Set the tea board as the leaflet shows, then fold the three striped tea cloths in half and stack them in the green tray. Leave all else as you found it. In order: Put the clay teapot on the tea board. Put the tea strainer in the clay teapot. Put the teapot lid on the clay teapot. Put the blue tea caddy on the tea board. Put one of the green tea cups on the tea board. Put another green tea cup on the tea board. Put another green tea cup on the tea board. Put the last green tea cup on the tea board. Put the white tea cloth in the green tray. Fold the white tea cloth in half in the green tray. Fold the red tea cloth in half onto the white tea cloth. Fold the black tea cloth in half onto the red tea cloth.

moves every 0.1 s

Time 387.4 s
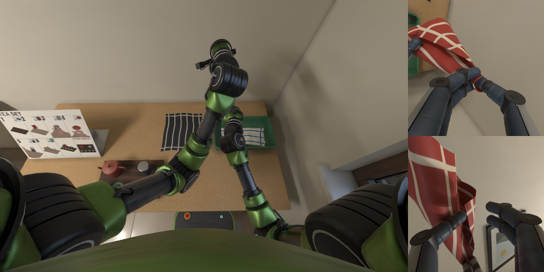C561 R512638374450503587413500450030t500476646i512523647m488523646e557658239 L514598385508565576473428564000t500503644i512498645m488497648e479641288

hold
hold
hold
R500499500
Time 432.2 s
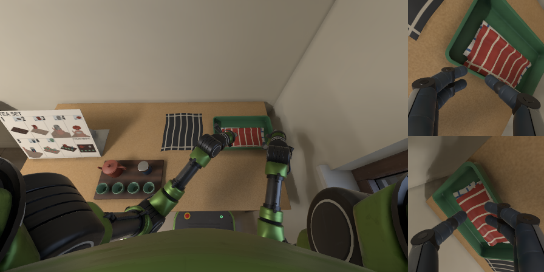C561 R583688347509590543455543422026t500477645i512521647m488521647e550656225 L528688346516591539586468540027t500522646i512479647m488479647e449658252

R500498502498500499500i500501500m500501500 L493497505508519510500t500501500i500499500m500499500
R500498503498500499500 L492497505509521511500i500499500m500499500
R499499503498500500500t500499500i500501500m500501500 L492496506509522511500t500501500i500499500m500499500
R499499503498500500500 L492497506509522511500
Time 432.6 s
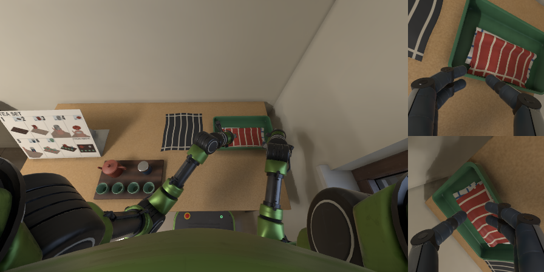C561 R583688348510591541455541421027t500477645i512522647m488522647e551656227 L526687348514589544596476517029t500523646i512478647m488478647e449657253

R499498503498499500500i500501500m500501500 L492496506509522511500t500501500i500499500m500499500
R499498503498499500500 L491497506509522511500
R499498502498499500500t500499500 L491497505509522511500t500501500i500499500m500499500
R500498503498500500500 L491497506509521511500i500499500
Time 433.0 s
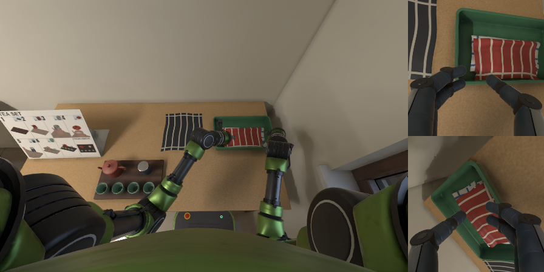C561 R583687349510592539456539419029t500476646i512523647m488523647e551656229 L523686350515586549599488490031t500524646i512477647m488477647e450657254

R500498503498500500500i500501500m500501500 L492497505509521511500t500501500i500499500m500499500
R500498503498500500500 L492497506509521512500i500499500m500499500
R499498503498500500500 L492498506509522512500t500501500i500499500m500499500
R499498503498500500500 L491498506509522512500m500499500
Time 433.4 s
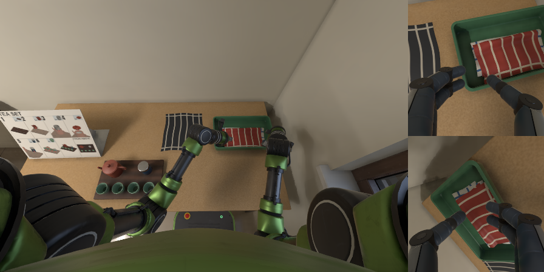C561 R583687350510592537456537418031t500476646i512523647m488523647e552657231 L521685352516582554594503467033t500525646i512476647m488476647e450657256

R499499503498500500500t500499500i500501500m500501500 L491498506509521511500t500501500i500499500m500499500
R499499503497499500500 L491498505509521512500m500499500
R500499503t500499500m500501500 L491498506508521512500t500501500i500499500m500499500
R500499503497499500500t500499500 L491498506508520514500i500499500m500499500
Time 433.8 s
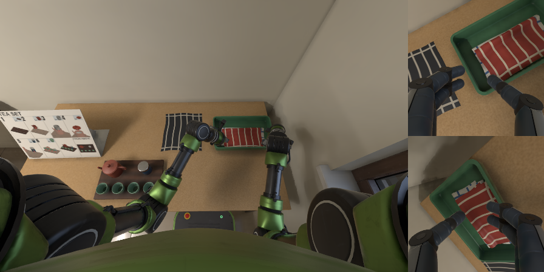C561 R583687351510593534456535417032t500475646i512524647m488524647e553657234 L518685354519579558582519446035t500526646i512475647m488475647e451657258

R500499503t500499500i500501500m500501500 L492497506508520514500t500502500i500498500m500498500
R499498504497499500500 L492497505508519515500m500499500
R499498504t500499500i500501500m500501500 L492498505508519516500m500499500
R499498503497499500500 L492498506508519516500
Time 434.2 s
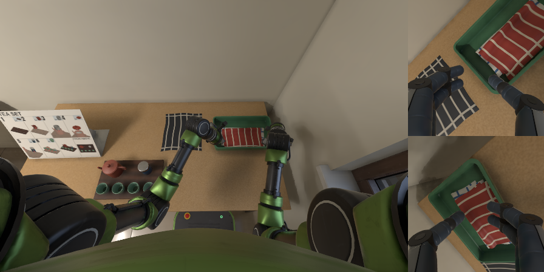C561 R583687352509594532457532416034t500474646i512525647m488525647e553657237 L515684357520577561564537433038t500528646i512473647m488473647e453656261

R500499503497499500500t500499500i500501500m500501500 L492498506508519516500t500501500i500499500m500499500
R500499503t500499500 L492498505508519516500
R500499504497499501500t500499500i500502500m500501500 L492499505508519516500i500499500m500498500
R500499503t500499500m500501500 L492499505508519516500
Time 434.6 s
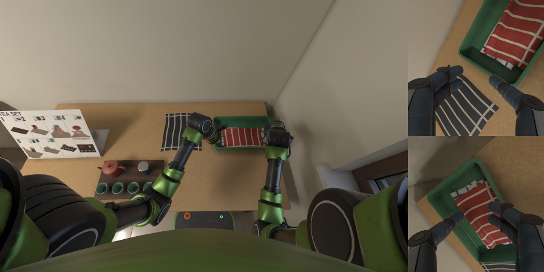C561 R583687354509595529458530414036t500473646i512526647m488526647e554658240 L513684359519575563540553425039t500529646i512472647m488472647e454656264

R499499503497499501500t500499500m500502500 L492499506508519516500t500501500i500499500
R499499504497499500500t500499500 L492499505508519516500
R499499504497499500500t500499500i500501500 L491499505508519516500t500502500i500498500m500499500
R500499504497499500500t500499500 L491499505508519515500
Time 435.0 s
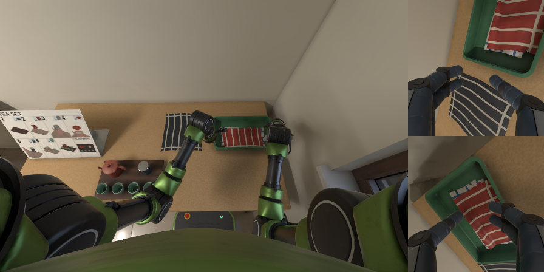C561 R582687355508596526459527413039t500472646i512527647m488528647e554658243 L510684361520573566513564425042t500530646i512471647m488471647e455655265

R500499503t500499500i500501500m500501500 L491499505508519515500m500499500
R500499504497500500500t500499500 L491499504508519516500
R499499503497500501500t500499500i500501500m500501500 L492499504508519516500t500501500i500499500m500499500
R499499504497499501500t500499500 L492499503507519516500
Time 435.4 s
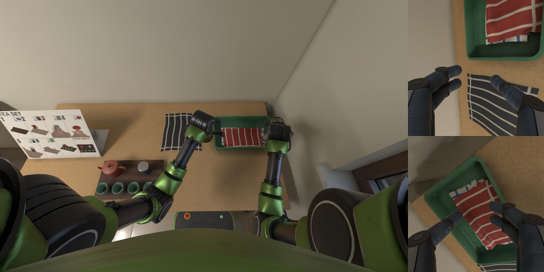C561 R583687356507597523459524412040t500471646i512528647m488528647e555658246 L508683362522571567486571431044t500531646i512470647m488470647e456655265

R499499504498499501500t500499500i500502500m500501500 L492499504506519516500i500499500m500498500
R500499504498499500500t500499500 L492499503504520516500
R500500503498499500500t500499500m500502500 L491499503502520516500t500501500i500499500
R499500503497499500500t500499500 L491499503500520516500
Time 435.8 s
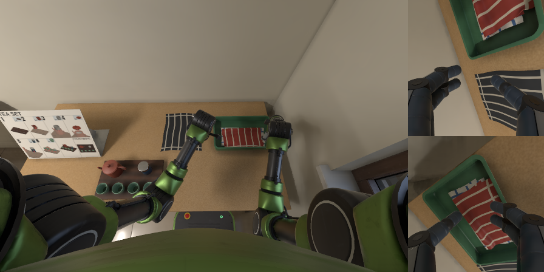C561 R583687358507598520460521411043t500470646i512530647m488529647e556658249 L505683364525571566459569441046t500532646i512469647m488469647e456655266

R499500503t500498500i500501500 L492499503500520516500t500502500i500498500m500499500
R499499504498500501500 L492499503500520516500
R500499504498500501500m500501500 L492499503500520516500m500499500
R500499504498500501500 L492499502500520516500m500499500
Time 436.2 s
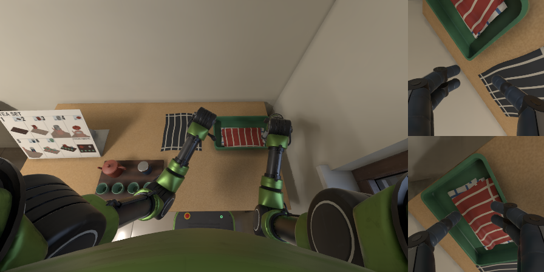C561 R582687359506598518460518410045t500468646i512530647m488531647e556658251 L503683365526576559435559453048t500533646i512468647m488468647e457654268

R500499503497500501500t500499500i500501500m500501500 L492500502500520516500t500501500i500499500m500498500
R499500503 L492500501500520516500
R499499503498499500500t500499500i500502500m500501500 L492500501500520516500t500502500i500499500
R499500503498499500500 L492500501499520516500
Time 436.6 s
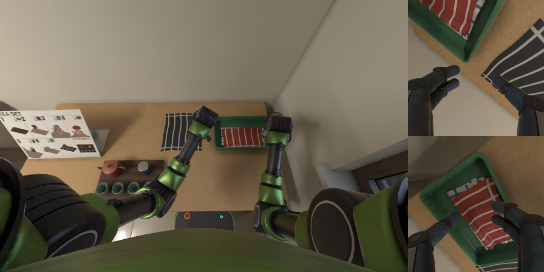C561 R582687360505599515460516410047t500467646i512531647m488531647e557657254 L500684366525581553416546469050t500534646i512467647m488467647e458654270

R500499504498499500500t500499500m500502500 L492500501499520516500i500498500m500499500
R500500504497500501500t500499500 L492500501500520516500
R500499504t500498500i500501500 L492500501500521516500t500501500m500499500
R499499503498500501500 L493500501500521516500m500499500
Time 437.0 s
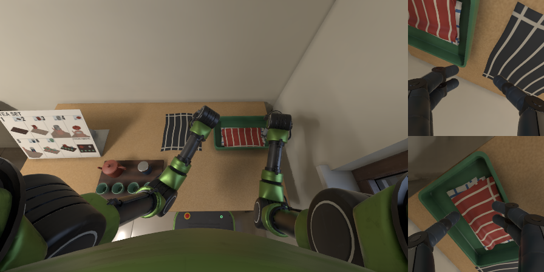C561 R582687362504599512460513409049t500466646i512532647m488533647e557657257 L498684366522586547405530490053t500535646i512466647m488466647e459653270

R499499502498499500500i500502500m500501500 L493500500500520516500i500499500m500498500
R499499502498499500500 L493500500500520516500m500499500
R499500503497499500500t500499500m500501500 L492500500500521515500t500501500i500499500m500499500
R499500503498500501500 L491501501498522513500
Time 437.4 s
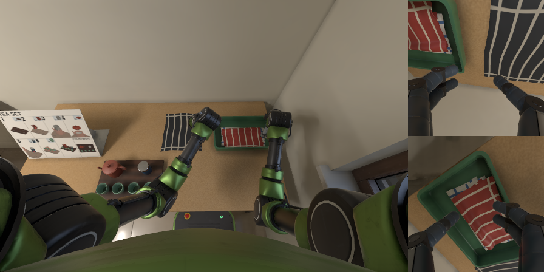C561 R582687363504599510461510408051t500465646i512534647m488533647e558657259 L495684366516589542402512512054t500536646i512465647m488465647e459654270

R499500503498500501500t500499500i500501500m500502500 L491501501497523510500i500499500m500499500
R500499502 L491501501496524509500
R500499502498500501500t500499500i500501500 L492501500496524508500t500501500i500499500m500499500
R500499502 L492501500496524508500
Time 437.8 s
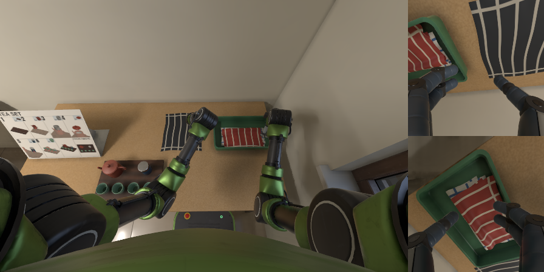C561 R582687364503600507461508408053t500464646i512534647m488535647e558656261 L493685367516593534407502538055t500537646i512464647m488464647e458654269

R499500502498499501500t500499500i500502500m500501500 L492501500495524508500i500499500m500499500
R499500502t500499500 L492501500495524507500
R499499502t500498500m500501500 L492501500495524507500t500501500i500499500m500499500
R500499502498500500500 L492501500495524507500
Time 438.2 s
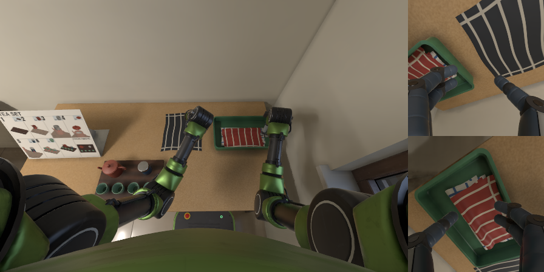C561 R582688365502600506462506408055t500463646i512536647m488536647e558656263 L490686367516596523421498561057t500537646i512464647m488464647e456654269

R500499502i500501500m500501500 L492501500496524508500i500499500m500499500
R500499502498500500500 L492501500496524508500
R500500502t500499500i500501500m500502500 L492502500496524508500t500501500i500499500m500499500
R499499502498499501500 L492502500495524507500
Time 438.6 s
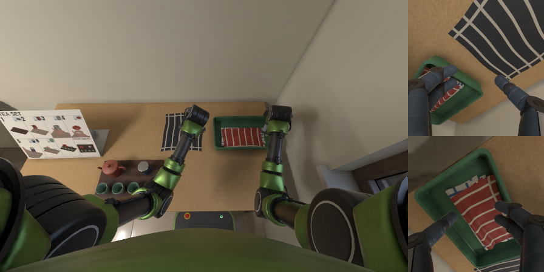C561 R582688366502600504462504408057t500462646i512537647m488536647e559655265 L488686367512598514441496580058t500538646i512463647m488463647e455654269

R499499502t500499500i500501500 L493502500495524507500t500501500i500499500m500499500
R499499502 L493501500495525507500
R500500501499500501500 L493501500496523507500
L495501500497517505500
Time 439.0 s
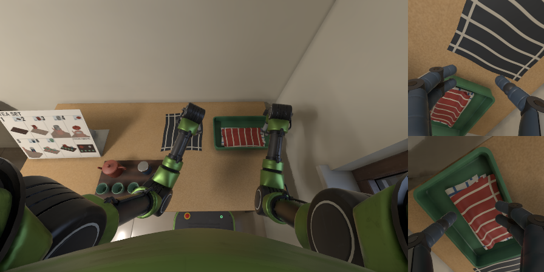C561 R582688367501600502462502407059t500461646i512537647m488537647e559655267 L486687367507600506465497594059t500539646i512463647m488462647e455654270

R500499500499500500500i500501500 L497500499
hold
hold
hold
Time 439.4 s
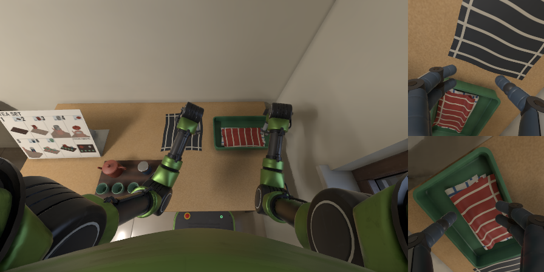C561 R582688367501600501462501407059t500461646i512538647m488537647e559655268 L485687367505600504473498596059t500539646i512463647m488462647e455654270

hold
Rt500499500m500501500 L497500499499506502500
R499499500499500501500 L496501500498511504500t500501500i500499500m500499500
L495501500497514505500
R500500501 L497501500498512504500
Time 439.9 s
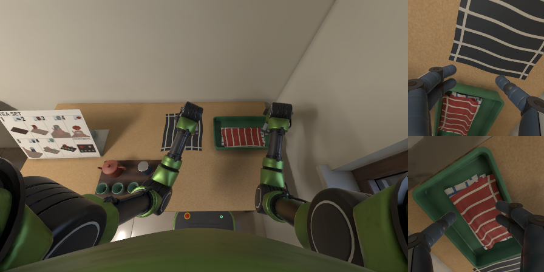C561 R582688367500600500462500407060t500461646i512538647m488538647e559655268 L484688367502600501481499598060t500539646i512462647m488462647e455654271

R500500500 L498500499
hold
hold
L499499499
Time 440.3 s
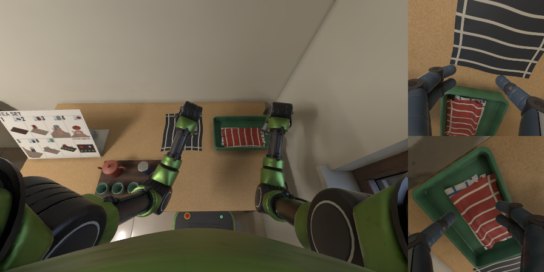C561 R582688367500600500462500407060t500461646i512538647m488538647e560654269 L484688367500600500488500599060t500539646i512462647m488462647e455654271

hold
hold
R499500500 L502500500
R499501501 L506501500500501500500m500501500
R499502502501499499500 L512501501
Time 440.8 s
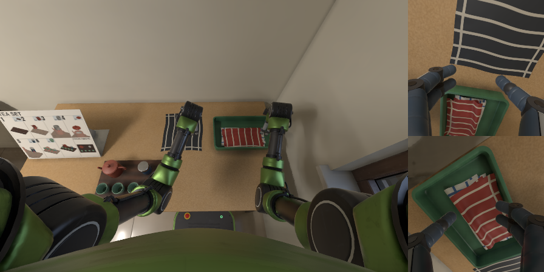C561 R582688367500600500462500407060t500461646i512538647m488538647e560654269 L485688367500600500488500599060t500539646i512462647m488462647e455654271

R499504502t500501500i500499500m500499500 L517502502501501500500t500499500i500501500
R500506503502499498500 L523503503502501500500t500496499i500503500m500503500
R500508504502499498500 L528504503502502500500t500498500i500502500m500502500
R499509506503499498500t500504499i500497499m500497499 L533505504502503500500t500495499i500504499m500504499
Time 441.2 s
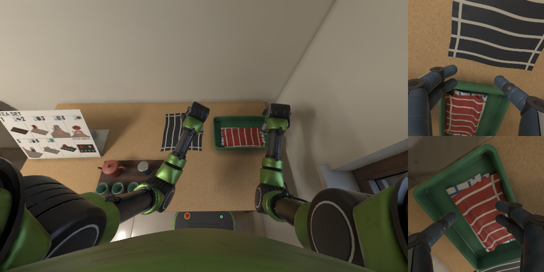C561 R582690369502600502464502407059t500461646i512537647m488537647e559655268 L492689368500600502490498599056t500537645i512464647m488464647e457653273

R499510506503499498500t500501500i500499500m500499500 L535505505503503500500t500499500i500501500m500501500
R499510507503499498500t500504500i500497500m500497500 L538505506
R499510507503499498500t500500501i500499500m500499500 L538505506503502500500t500499500
R499510507503499498500 L538506506503502500500t500500501i500501500m500501500
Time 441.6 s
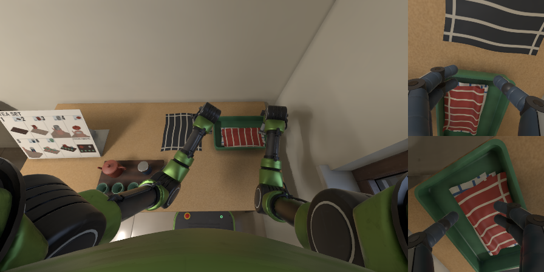C561 R582694372504600505465506407054t500464646i512535647m488535646e559655268 L504691371499600505492495600054t500535645i512465647m488465647e462651276

R499511508503499498500t500501500i500499500m500499500 L538507506503503500500t500500501i500501500m500501500
R499512508502498498500t500501500 L537510506503503499500t500496500i500503500m500503500
R499513510502498497500 L536512507503502499500t500498500m500502500
R499514511502497497500m500499500 L535514508503502499500t500495499i500504500m500503500
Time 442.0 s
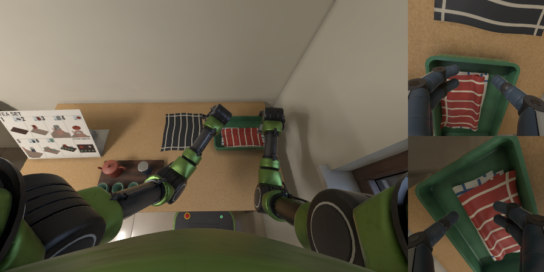C561 R582698375506600507467509406052t500465646i512534647m488534646e559654269 L516695373500600507495493600049t500533646i512467647m488467647e467648280

R499514511502497497500t500501500 L534516509t500499500i500501500m500501500
R499514511502497497500i500499500m500499500 L533516509503502500500t500501500i500501500m500501500
R499514511502498497500 L533517509t500501500i500501500m500501500
R499515511502498497500t500505499i500497500m500497500 L532517508503502500500
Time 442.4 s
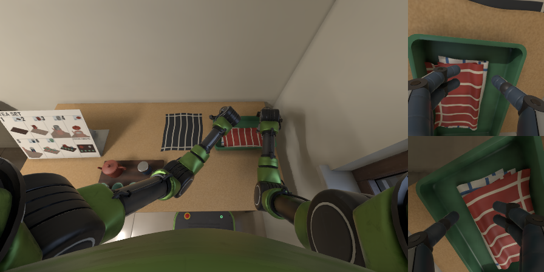C561 R582703379509599509470512405051t500465646i512533647m488534647e559654271 L527700377500600510497490599047t500533646i512468647m488468647e474644284

R499515509502498497500t500501500i500499500m500499500 L530518508503501500500t500499500
R499516508502498497500t500504499i500497499m500497499 L525520506m500501500
R499517507t500499500i500499500m500499500 L519522505502501499500
R499519505501499498500i500501500 L512523503
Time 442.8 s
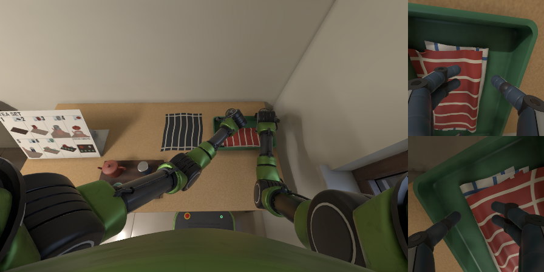C561 R582709382512599511472514405046t500468645i512531646m488531646e558653272 L535707379500599512498488599046t500532646i512469647m488469647e481639289

R499519503i500501500 L506523501
R499517501i500501500m500501500 L502520500
R499515500 L500518499
R499512499 L499515499
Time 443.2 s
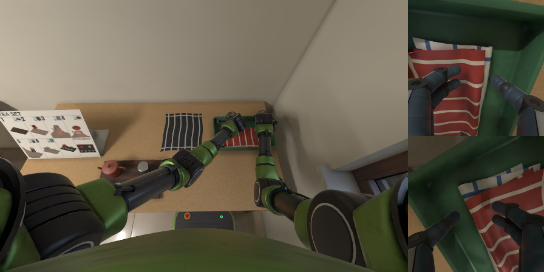C561 R582715382512599511473514405048t500467645i512532646m488532646e558653274 L537714379500599512498488599046t500532646i512469647m488469647e483636291

R499510499 L499512499
R499507499 L499509499
R499505499 L499506499
hold
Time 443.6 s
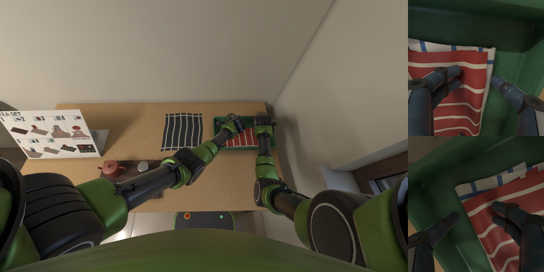C561 R582717382512599511473514405048t500467645i512532646m488532646e559653274 L537718379500599513498487599046t500532646i512469647m488469647e484635293

L499501499
hold
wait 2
R500500499501500500500t500504500i500496500m500496500 L499499499501500500500t500496500i500504500m500504500
R499500499502500500500t500505500m500495500 L499500499503500500500t500496499i500503499m500503499
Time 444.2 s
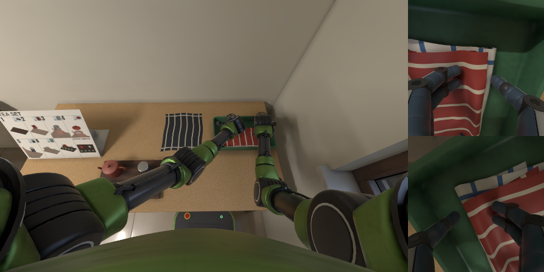C561 R582718382512599512473515405047t500468645i512532646m488532646e559653274 L537718380500599513498487599044t500531646i512469647m488470647e484634293

R499500500503500500500i500495500 L499500499t500486496i500511498m500511498
Rt500505500i500492500m500492500 L499500500503500500500t500495500i500507500m500506500
R499499500502500500500t500505500i500496500m500495500 L499499500503500500500t500497501i500504501
R500499501502500500500t500508500i500493500m500492500 L498499500503500500500t500499502i500506501m500506501
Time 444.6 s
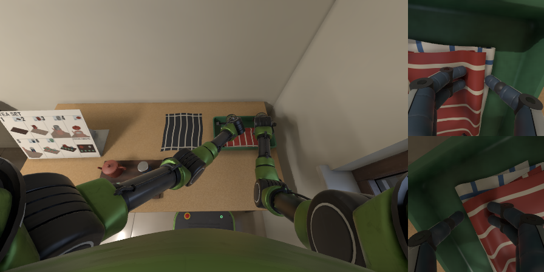C561 R582718383512598514473517405033t500474645i512524646m488524646e558653273 L537718380500599516499484599029t500523645i512477646m488477646e484635292

R500499501503500500500t500503500i500498500m500498500 L498499501504500500500t500497501i500504501m500504501
R499498501503500500500t500510497i500491498m500492498 L498498501504500500500t500496500i500505500m500505500
R499498501501500500500t500505500i500496500m500495500 L499498501502500500500t500495500i500506500m500505500
R499497502t500507501i500493501m500492501 L499497501t500495500i500506500m500505500
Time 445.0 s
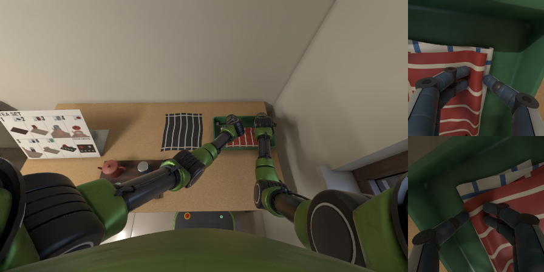C561 R582718383512598517472519406018t500483644i512518645m488518646e558653272 L537718380500598520499480598019t500519645i512483647m488482647e484636291

R499497502t500503500i500497500m500497500 Lt500495500i500506500m500505500
R499498502t500517493i500486495m500487495 L499498501501500500500t500495500i500506500m500505500
R499498501t500527485i500477490m500478490 L499498501t500495500i500506500m500505500
R499498501499500500500t500525485i500479490m500479490 Lt500495500i500506500m500505500
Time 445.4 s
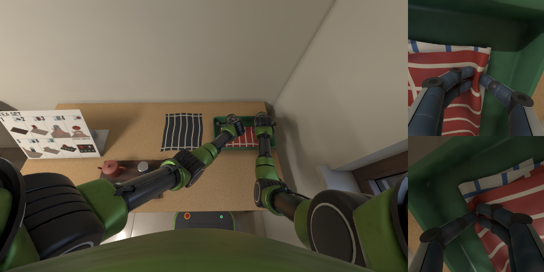C561 R582717384512598516472519406000t500494641i512508643m488509644e559653273 L537718381500598520499480598007t500513645i512490647m488488647e484636291

Rt500519489i500484493m500482492 Lt500495500i500506499m500505500
Rt500517490m500482492 Lt500495500i500507499m500506500
Lt500494500m500506500
Rt500517490 Lt500494499i500506499m500507499
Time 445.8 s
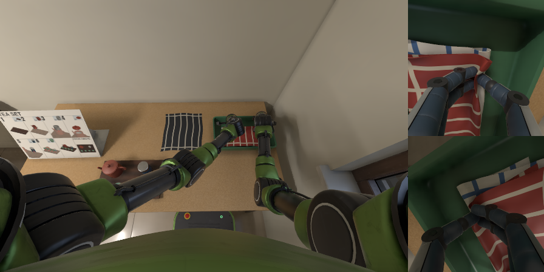C561 R582717384512598515472518406000t500497640i512502641m488508644e559653274 L537718381500598520499480598000t500510647i512494648m488492648e484636291

Rt500518490i500489495 Lt500496498i500505498
Lt500483492i500514494m500514494
Rm500481491 Lt500472484i500523488m500522488
Rt500518489i500488494m500480491 Lt500466478i500528484m500526484
hold
hold
hold
Rt500519488
Rm500480490
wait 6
R499499500 L499499500
R499499502
R499499504 L499499501
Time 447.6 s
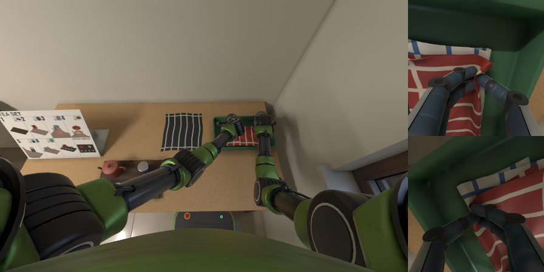C561 R582717385512598515472518406000t500497640i512501642m488509645e559653274 L537718382500598520499480598000t500510647i512493648m488495647e484635292

R500499505
R500499505
R499499505 L499499500
R499499504 L499498500
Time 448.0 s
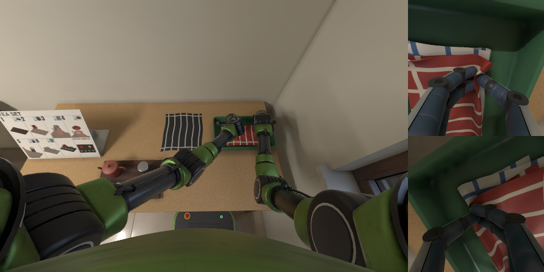C561 R582717387512598515472518406000t500497640i512501642m488509645e559652276 L537718382500598520499480598000t500510647i512493648m488495647e484635292

R499499503t500518489 Lt500467479m500525486
R500498503t500512494i500493497m500485494 L499498502t500475485i500520489m500518490
R500498503t500499501i500504502m500496499 L499498503t500488494i500508495m500506496
R501496504t500489505i500512504m500504502 L499497505t500505498i500493498m500491499
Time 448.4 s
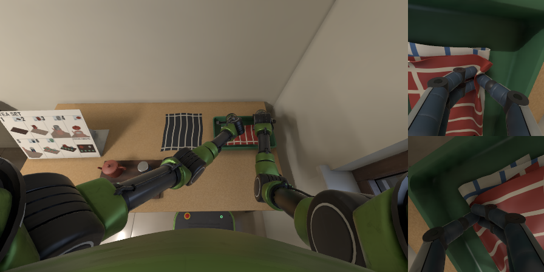C561 R582717388512598515473518406000t500496641i512502643m488509645e559652278 L537718383500598520499480598000t500510646i512493648m488494647e485634293

R500495503t500488505i500513504m500506502 L498497505t500501499i500498499m500496499
R500492503t500488504i500511503 L498495506t500509500i500490500m500490500
R499490502t500494501 L498493507t500507501i500493501
R499487502t500498500i500502500m500502500 L499489509t500505500i500495500m500495500
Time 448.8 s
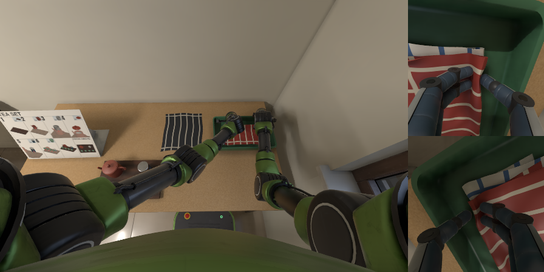C561 R582715389512598515472518406014t500484646i512515647m488514647e559651279 L537717385500598520499480598013t500516645i512485647m488486646e485633294

R499485503t500499500i500501500m500502500 L499486509t500502500i500498500m500497500
R500483502 L499482508i500499500m500499500
R500480501t500497500i500503500m500504500 L499478506t500503500i500497500m500497500
R500474500t500497500i500504500 L499472503
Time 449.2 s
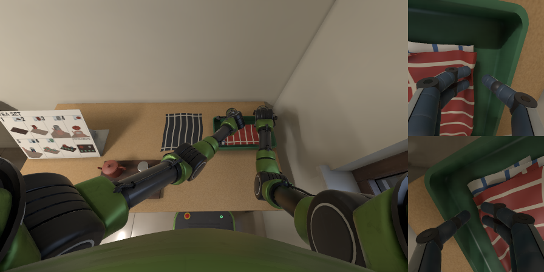C561 R582710390512598515473518406016t500482646i512516647m488516647e559651279 L537712388500598520499480598018t500518645i512483647m488483646e485632296

R500470498 L499466499t500504500i500496500m500496500
R500467495t500497500i500504500m500503500 L499464495
R500468493 L499467492
R500477493 L499477493
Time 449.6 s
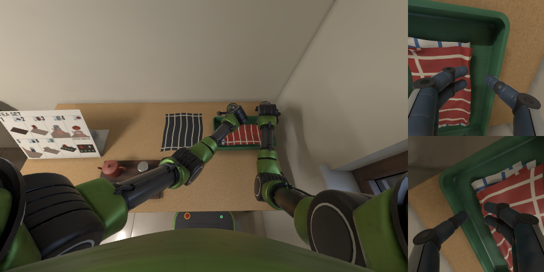C561 R583701389512598515472518406024t500479646i512520647m488520647e559651278 L537701387500598521499479598026t500522645i512480647m488479646e483636292

L499487495
R499495498
hold
hold
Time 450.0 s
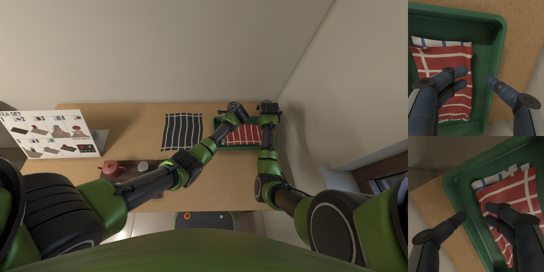C561 R583698388512598515472518406025t500478646i512521647m488521647e559652277 L537698387500598520499480598026t500522645i512479647m488479646e482637291

hold
hold
R496498499500499500500t500499500m500501500 L495499499i500499500
R492498499t500498500i500501500m500502500 L491498499500499500500t500501500i500498500m500499500
R485497498499498501500 L483497499499499500500
